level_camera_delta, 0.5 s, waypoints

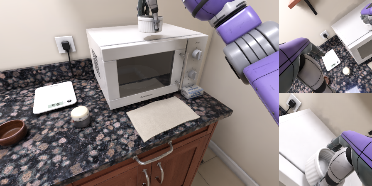R 32 80 565, 5 97 23, -51 -17 85, 82, tips 14 -1 126, 21 95 126, 4 97 126, -13 95 122. L -114 -117 222, 0 100 0, 42 0 -91, 96, tips 15 12 123, 21 -106 124, 4 -106 125, -13 -107 122. Camera 411, 0 56 83, 100 0 0

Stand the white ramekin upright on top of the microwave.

R489512537502500500485t500518501i500493501m500495501r501496500 L500500500
